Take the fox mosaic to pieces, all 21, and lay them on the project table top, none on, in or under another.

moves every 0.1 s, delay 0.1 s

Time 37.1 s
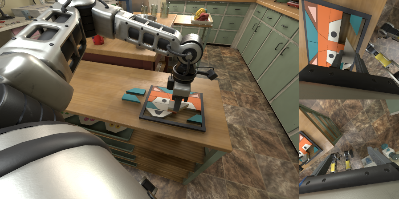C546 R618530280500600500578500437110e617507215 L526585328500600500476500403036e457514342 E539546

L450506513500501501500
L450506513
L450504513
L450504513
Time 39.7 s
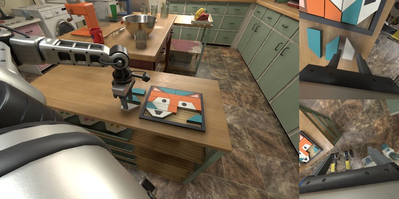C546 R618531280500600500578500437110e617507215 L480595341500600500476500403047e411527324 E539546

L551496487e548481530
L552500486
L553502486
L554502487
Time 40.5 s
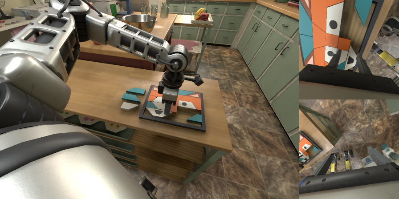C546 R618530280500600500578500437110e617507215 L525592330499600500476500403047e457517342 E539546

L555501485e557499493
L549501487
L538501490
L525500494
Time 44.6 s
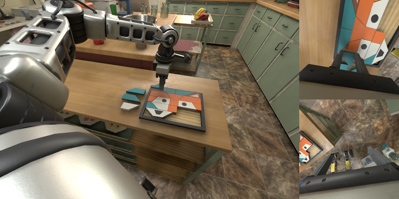C546 R618530280500600500578500437110e617507215 L516588363500600500476500403036e450518342 E539546

L464506540e484504497
L466508537e487504497
L475518526e494506499
L486528514
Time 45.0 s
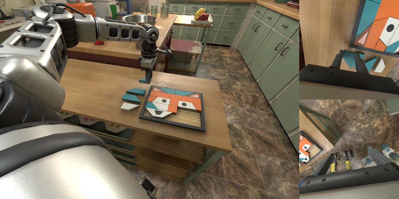C546 R618530280500600500578500437110e617507215 L500593380500600500476500403036e442522341 E539546

L495528506
L499521502
L500511500
hold
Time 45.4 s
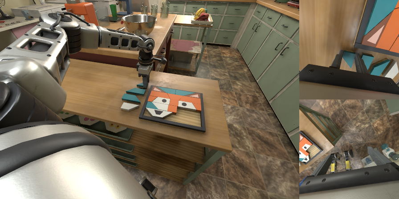C546 R618531280500600500578500437110e617507215 L499602382500600500476500403036e443525341 E539546

hold
hold
L500500499500500500515
L500499499500500500511
L500497500
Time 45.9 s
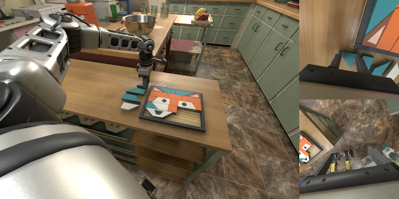C546 R618531280500600500578500437110e617507215 L499602381500600500475500403050e443525341 E539546

L500487500
L500477496
L504476482
L507483467499500500500
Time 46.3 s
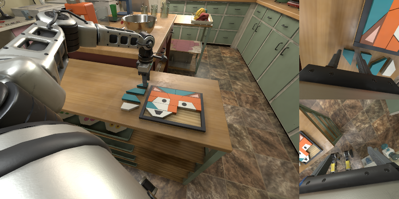C546 R618531280500600500578500437110e617507215 L499595380500600500476500403047e440522340 E539546

L509491456498500500500
L511496451498500501500
L511499450498499501500
L511501450498499500500e499496499
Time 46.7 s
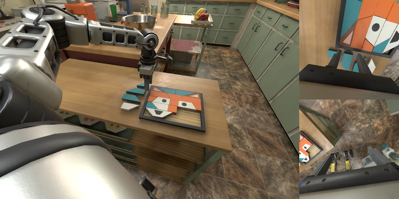C546 R618530280500600500578500437110e617507215 L502592363499600499475499403047e437521339 E539546

L511502450497500500500
L511501448497500501500
L510501449
L508501451498500500500
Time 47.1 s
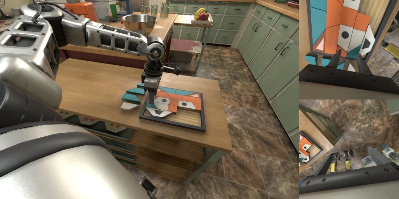C546 R618530280500600500578500437110e617507215 L507592341499600496476496403047e438519339 E539546

L508502460498500500500
L507502471
L504503483499500500500
L502503493
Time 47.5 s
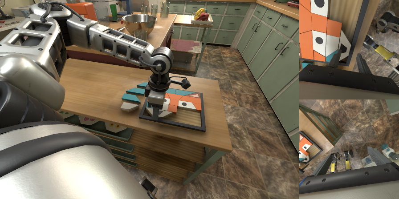C546 R618530280500600500578500437110e617507215 L510592324498600494476494403047e443519341 E539546

L501502498499500500500
hold
hold
L500507501
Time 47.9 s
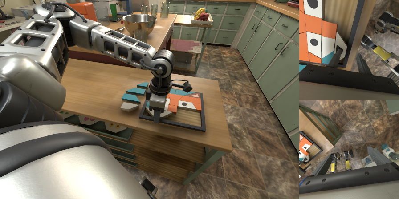C546 R618530280500600500578500437110e617507215 L511593322498600493477493403047e444520341 E539546

L501513501
L509510498e513500503
L517503496
L521502495
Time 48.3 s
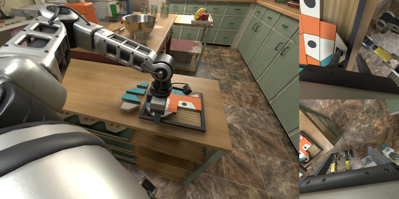C546 R618530280500600500578500437110e617507215 L513597322498600494477493403047e446521342 E539546

L521502495
L521503494
L522503494
L521503493499500500500
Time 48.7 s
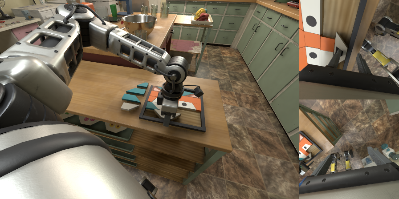C546 R618531280500600500578500437110e617507215 L521597320498600494477494403047e456520343 E539546

L521503493
L521503494
L520502494
L513496496500500500500
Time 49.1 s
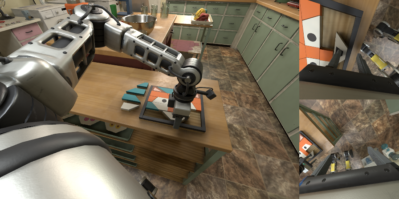C546 R618531280500600500578500437110e617507215 L532597317498600494477494403047e468521343 E539546

L506491501501500499500
L503490512503500499500
L503494520505500499500e499492499
L503498517504500499500
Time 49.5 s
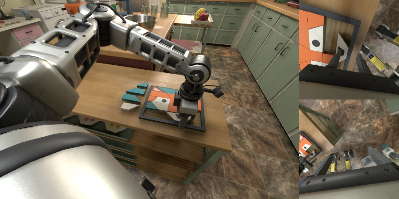C546 R618530280500600500578500437110e617507215 L534594319499600496477496403047e469519343 E539546

L502500508
L500500503
hold
hold
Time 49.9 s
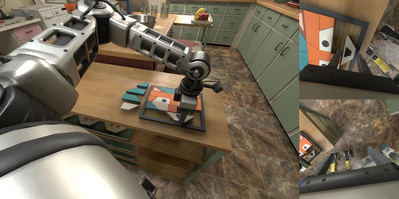C546 R618530280500600500578500437110e617507215 L535594323500600500477500403047e469518342 E539546

hold
L500503500
L499507500
L499511500
L500512499
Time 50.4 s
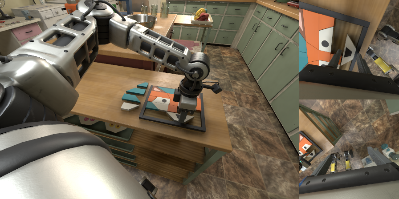C546 R618530280500600500578500437110e617507215 L535595323500600500477500403047e469519343 E539546

L500509499
hold
hold
hold
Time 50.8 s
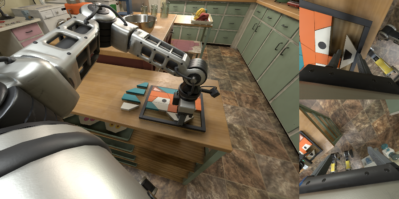C546 R618530280500600500578500437110e617507215 L535598323500600500477500403047e469520343 E539546

L500499500500500500480
hold
hold
hold
L501500501
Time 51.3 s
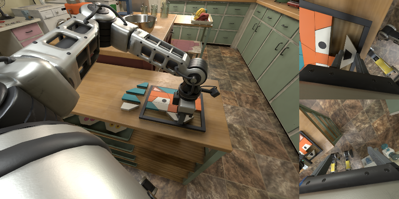C546 R618530280500600500578500437110e617507215 L535598323500600500477500403036e469520343 E539546

hold
L500497500
L500492499
L500483499
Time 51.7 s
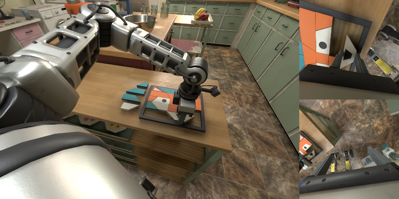C546 R618530280500600500578500437110e617507215 L535597323500600500477500403036e469520343 E539546

L500474499
L497471506
L493475519
L488485532
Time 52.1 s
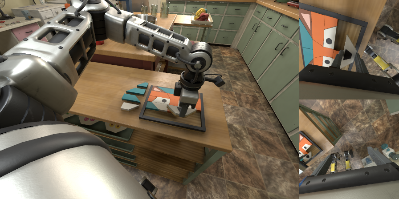C546 R618530280500600500578500437110e617507215 L534587325500600500477500403036e467516342 E539546

L483496542
L480502547e476503500
L479505549e478502499
L480505550
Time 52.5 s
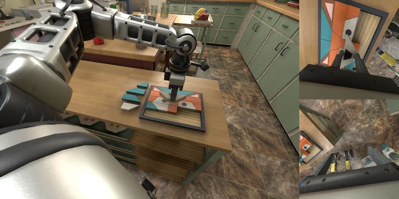C546 R618531280500600500578500437110e617507215 L527585343500600499477499403036e457516342 E539546

L479505549501501500500
L479504549
L481504549
L482505549
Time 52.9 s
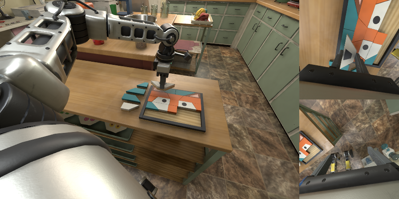C546 R618530280500600500578500437110e617507215 L517587368500600500476500403036e450519342 E539546

L482505548
L482505548
L483506548500501500500
L486513538
